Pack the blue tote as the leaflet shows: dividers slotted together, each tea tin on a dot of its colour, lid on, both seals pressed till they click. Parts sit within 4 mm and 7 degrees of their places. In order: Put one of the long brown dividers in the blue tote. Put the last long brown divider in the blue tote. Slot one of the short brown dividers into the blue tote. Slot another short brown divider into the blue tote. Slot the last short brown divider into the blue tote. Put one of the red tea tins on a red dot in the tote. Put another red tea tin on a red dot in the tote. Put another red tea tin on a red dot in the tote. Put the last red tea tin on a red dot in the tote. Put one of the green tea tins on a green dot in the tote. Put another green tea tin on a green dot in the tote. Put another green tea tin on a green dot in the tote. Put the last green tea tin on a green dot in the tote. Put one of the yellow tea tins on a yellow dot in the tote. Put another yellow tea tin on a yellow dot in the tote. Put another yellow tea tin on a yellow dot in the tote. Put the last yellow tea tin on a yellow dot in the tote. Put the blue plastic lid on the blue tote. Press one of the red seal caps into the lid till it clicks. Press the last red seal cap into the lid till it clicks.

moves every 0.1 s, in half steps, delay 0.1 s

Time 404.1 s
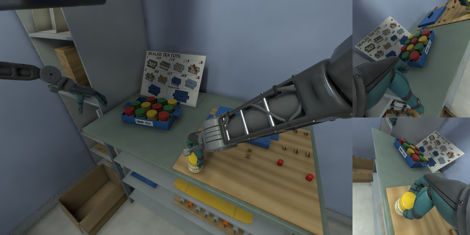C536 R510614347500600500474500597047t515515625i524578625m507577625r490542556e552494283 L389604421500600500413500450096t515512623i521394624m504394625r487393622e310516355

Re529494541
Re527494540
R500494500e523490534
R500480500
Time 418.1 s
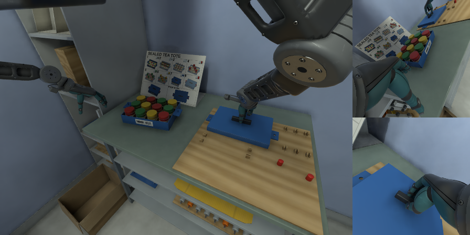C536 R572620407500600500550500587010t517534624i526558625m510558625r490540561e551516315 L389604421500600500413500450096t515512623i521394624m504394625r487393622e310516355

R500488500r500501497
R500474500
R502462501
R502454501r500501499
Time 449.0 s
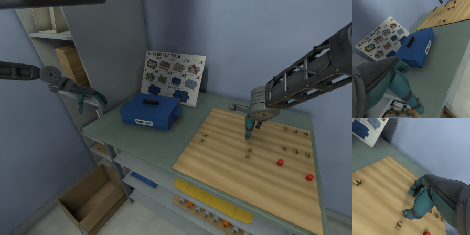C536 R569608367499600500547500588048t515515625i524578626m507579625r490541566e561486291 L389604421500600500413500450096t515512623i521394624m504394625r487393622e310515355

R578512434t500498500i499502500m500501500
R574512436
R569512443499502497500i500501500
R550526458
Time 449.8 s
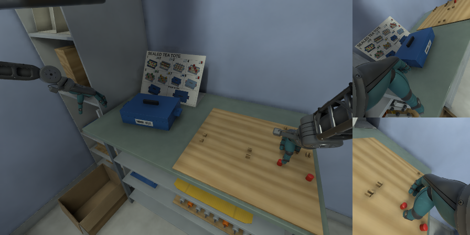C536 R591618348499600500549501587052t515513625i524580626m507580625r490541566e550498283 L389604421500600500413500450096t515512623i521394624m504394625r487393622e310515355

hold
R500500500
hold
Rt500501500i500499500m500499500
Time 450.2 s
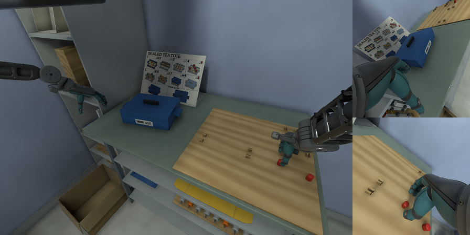C536 R591619348500600500549500587052t515513625i524580626m507580625r490541566e550499283 L389604421500600500413500450096t515512623i521394624m504394625r487393622e310515355

R502508501t500507499i500497499m500497499
R502516501t500505500i500495500m500495500
R500520500t500505500i500495500m500495500
R500520500t500504500i500496500m500496500
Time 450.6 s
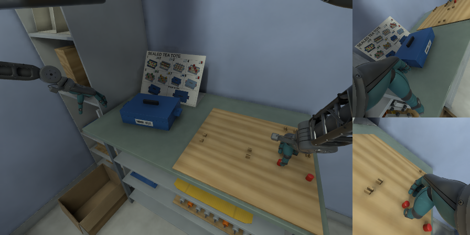C536 R591622349500600500549500587042t515519624i524576625m507575625r490541566e549502284 L389604421500600500413500450096t515512623i521394624m504394625r487393622e310515355

R500520500i500495500m500495500
R500516500t500504500i500495500m500495500
R499512497t500503500i500495500m500495500
R500506500t500504500i500495500m500496500
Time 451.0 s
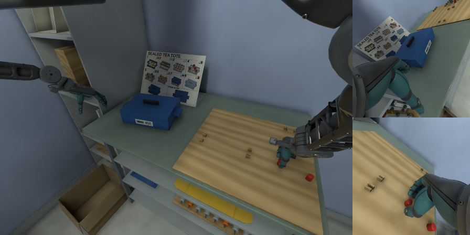C536 R591626348500600500549500587032t515523624i524570625m507569625r490541566e547505285 L389604421500600500413500450096t515512623i521394624m504394625r487393622e310515355

Rt500501500i500499500m499500500
Rt500508498i499496499m500496499r500500499
Rt500502500i500499500m500499500r500500501
Rt500506499i500496499m500496499r500500499
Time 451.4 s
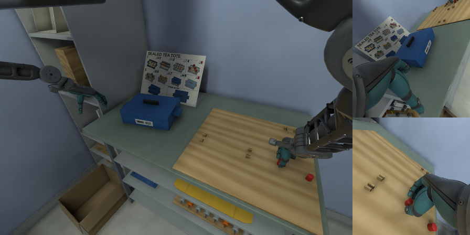C536 R591626349500600500549500587024t515528624i523566625m506567625r490541565e547506286 L389604421500600500413500450096t515512623i521394624m504394625r487393622e310515355

Rt501511497i499494499m500494498r500500497
R501500498t500498501i500501501m500501501r500499500
R500500496t500500501i500498501m500498501r500500502
Rt499493502i501503501m500498502
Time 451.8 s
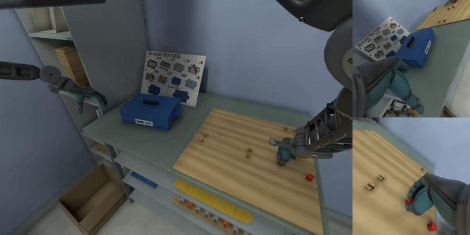C536 R591626348500600500549500587018t515532623i523564625m506564625r490540564e547506285 L389604421500600500413500450096t515512623i521394624m504394625r487393622e310515355

Rm500495500r500500501
Rt500499500i500499500m500498500
Rt501506499i499495499m500499499r500500499
Rt500505500i500494500m500498500
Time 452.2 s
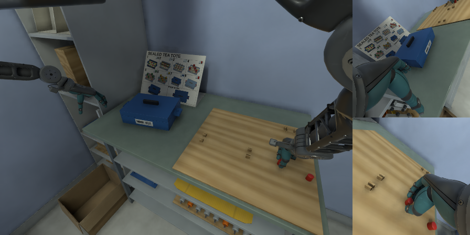C536 R591626348500600500549500587018t515529624i524563625m506560625r490540566e546506285 L389604421500600500413500450096t515512623i521394624m504394625r487393622e310515355

Rt500504500i500495500
R500498500t500499500i500501500m500501500
R500488500t500503499i499499499m500499499
R500472500t501506498i499498499m500498499r500500497
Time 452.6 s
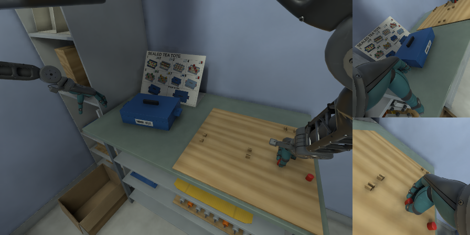C536 R591625348500600500549501587014t515531624i523561625m506560625r490540565e547505285 L389604421500600500413500450096t515512623i521394624m504394625r487393622e310515355

R502454501
R495446506t500505499i500497499m500497499r500500497
R472458529i500496499r500500497
R450474551e539458526
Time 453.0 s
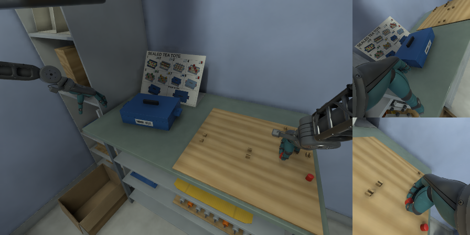C536 R589615350500600500549500587012t515533624i524560625m506559625r490540562e553494283 L389604421500600500413500450096t515512623i521394624m504394625r487393622e310515355

R438484563t500505499r500500497
R437486565t501506499m500497499r500501497
R434488565
R433490567
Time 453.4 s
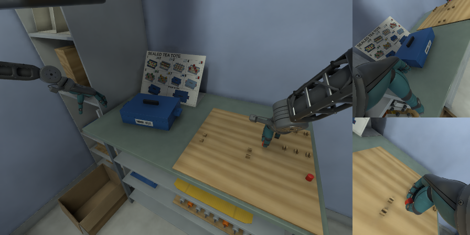C536 R575612364500600500549500587012t515533624i524560625m506559625r490541558e560489292 L389604421500600500413500450096t515512623i521394624m504394625r487393622e310515355

R433490567
R432490565
R432490565
R432490565
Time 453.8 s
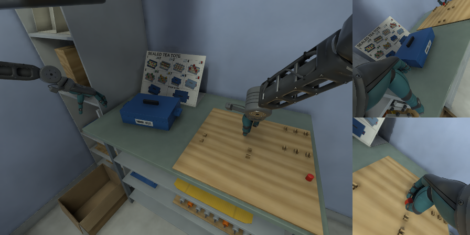C536 R561610378500600500549500587012t515533624i524560625m507558625r490541558e560494297 L389604421500600500413500450096t515512623i521394624m504394625r487393622e310515355

R432490565e491540522
R432490565
R431492562
R430492559
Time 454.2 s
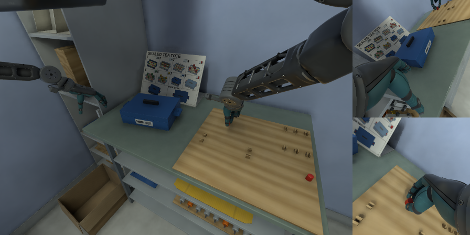C536 R546608392500600500549500587011t515533624i524560625m507558625r490541558e557504302 L389604421500600500413500450096t515512623i521394624m504394625r487393622e310516355

R428496556
R426496555
R422496553e464552531
R424494554
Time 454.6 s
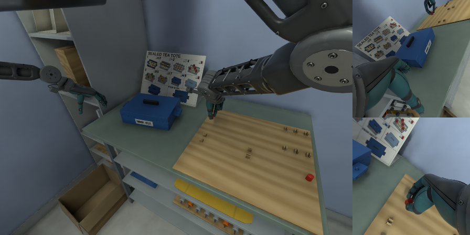C536 R530607404500600500549501587011t515533624i524560625m507558625r490541558e550516308 L389604421500600500413500450096t515512623i521394624m504394625r487393622e310516355

R426494555
R424496554
R424496554
R424496554e451542549
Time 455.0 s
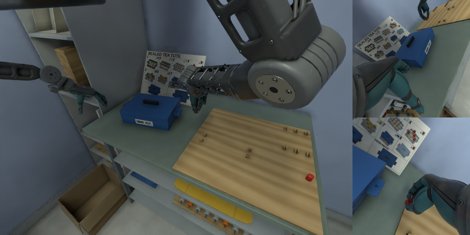C536 R514606415500600499549501587011t515533624i524560625m507558625r490541558e540527316 L389604421500600500413500450096t515512623i521394624m504394625r487393622e310516355

R426496555
R429496549
R439502541
R455510531
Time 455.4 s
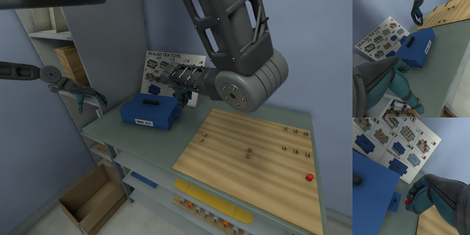C536 R499606426500600499549501587011t515533624i524560625m507558625r490541558e529534326 L389604421500600500413500450096t515512623i521394624m504394625r487393622e310515355

R475518519
R490522506
R500516500
R500506500
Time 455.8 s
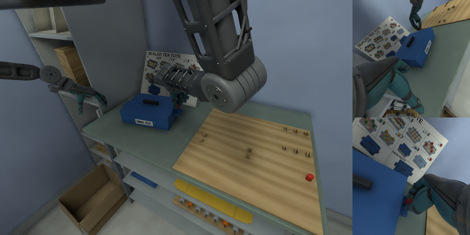C536 R495609428500600500549501587011t515533624i524560625m507558625r490541558e525536329 L389604421500600500413500450096t515512623i521394624m504394625r487393622e310515355

hold
R500500500
hold
R500500500503500499500
R500502500
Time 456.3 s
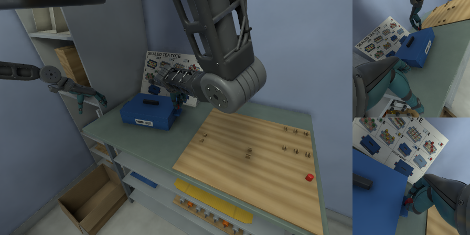C536 R495609428500600500549500587011t515533624i524560625m507558625r490541558e525536328 L389604421500600500413500450096t515512623i521394624m504394625r487393622e310515355

R499504497504500500500e505498498
R499504497507500499500
R501502498507500499500
R501502498504500500500
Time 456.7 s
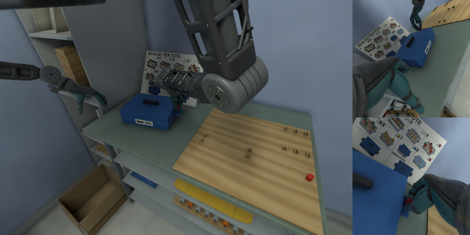C536 R495610428500600504549496587011t515533624i524560625m507558625r490541558e525536327 L389604421500600500413500450096t515512623i521394624m504394625r487393622e310515355

R502504501503500499500
hold
R498506499
hold
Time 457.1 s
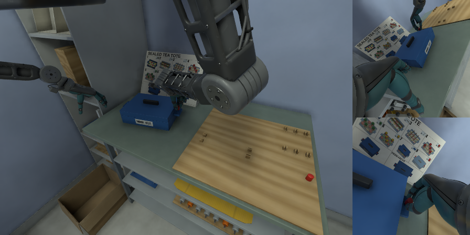C536 R495611428501600506549495587011t515533624i524560625m506558625r490541558e525536327 L389604421500600500413500450096t515512623i521394624m504394625r487393622e310515355

R499506497
R499508497
R499510497
hold
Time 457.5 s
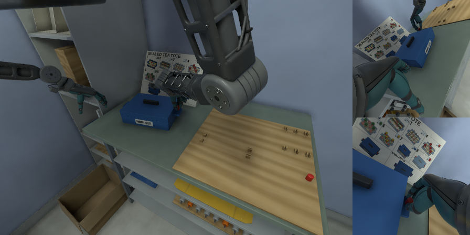C536 R495611428501600506549494587011t515533624i524560625m506558625r490541558e525536327 L389604421500600500413500450096t515512623i521394624m504394625r487393622e310515355

R500510496
R500506500
hold
hold
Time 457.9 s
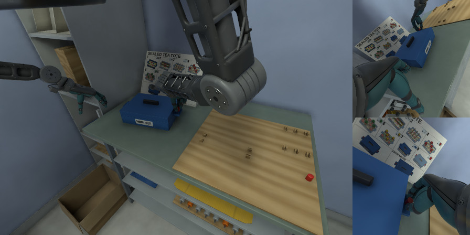C536 R495613428501600505549495587011t515533624i524560625m506558625r490541558e524536327 L389604421500600500413500450096t515512623i521394624m504394625r487393622e310516355

hold
Rt501514496i499492498m499494498r500501500
Rt503524490i498487495m499490495
Rt504530487i497484494m499487494r500501499
Rt504528487i497485494
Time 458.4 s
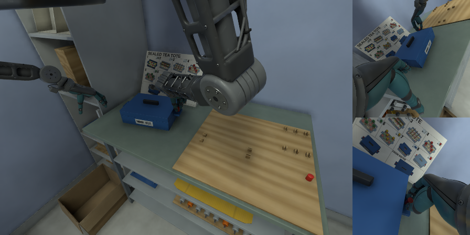C536 R495613428501600506549495587009t515535624i524559625m506557624r490542558e524536327 L389604421500600500413500450096t515512623i521394624m504394625r487393622e310515355

Rt503527488i497484494
R500502500r500500499
R500504500t503525490i496485494
R499506502t503523490m500489495
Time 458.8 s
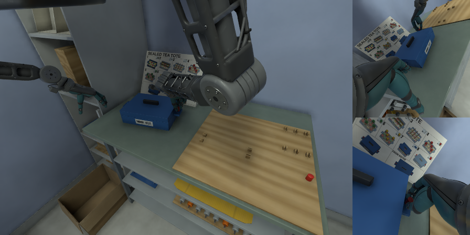C536 R495613428501600506549495587007t515536623i526559625m506557624r490543556e524536327 L389604421500600500413500450096t515512623i521394624m504394625r487393622e310515355

R499504502t503522492i496487495m500490496r500501499
R500504500t503521492i497487495m500491496
R500506500t502520492i498488495
R500508500t502520493i498489496m499492497
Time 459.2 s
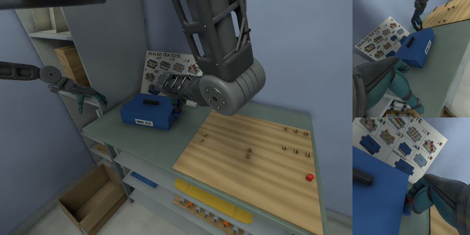C536 R495614428501600506549495587008t515535624i524559625m506556625r490543556e524536327 L389604421500600500413500450096t515512623i521394624m504394625r487393622e310515355

R500510500t502519493m499493497
R498510499t502520492
R501512498m500493497
R501512498t503521492i497489496m500492497
